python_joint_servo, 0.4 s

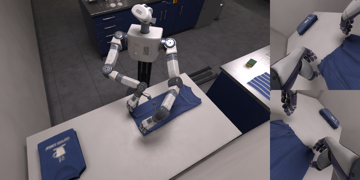R joints 73 5 -89 84 39 -101 110, 569 30 75, -1 0 -100, 84 -55 -1, 44, tips 15 17 124, 21 76 125, 4 76 125, -13 77 122, -28 78 110. L joints 62 20 -39 52 68 -73 -43, 716 165 99, 0 0 -100, -55 84 0, 43, tips 15 -18 124, 21 -76 126, 4 -76 126, -13 -77 122, -28 -78 109. Torso joints 688. Base. Camera 1158 184 1183, -57 -14 -81, -24 97 0
right.servo_j([1.278, 0.091, -1.559, 1.469, 0.684, -1.765, 1.913])
right.gripper.move(0.044)
right.move_thumb(0.015, 0.017, 0.124)
right.move_index(0.021, 0.076, 0.125)
right.move_middle(0.004, 0.076, 0.125)
right.move_ring(-0.013, 0.077, 0.122)
right.move_little(-0.028, 0.078, 0.110)
left.servo_j([1.076, 0.348, -0.676, 0.911, 1.191, -1.277, -0.751])
left.gripper.move(0.043)
left.move_thumb(0.015, -0.018, 0.124)
left.move_index(0.021, -0.076, 0.126)
left.move_middle(0.004, -0.076, 0.126)
left.move_ring(-0.013, -0.077, 0.122)
left.move_little(-0.028, -0.078, 0.109)
torso.move(0.688)
base.move(0.000, 0.000, 0.000)

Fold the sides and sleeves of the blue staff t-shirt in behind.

right.servo_j([1.242, 0.086, -1.584, 1.433, 0.647, -1.703, 1.895])
right.move_thumb(0.015, 0.018, 0.124)
left.servo_j([1.058, 0.308, -0.677, 0.825, 1.236, -1.280, -0.931])
left.gripper.move(0.044)
left.move_middle(0.004, -0.076, 0.125)
left.move_ring(-0.013, -0.076, 0.122)
left.move_little(-0.028, -0.079, 0.109)
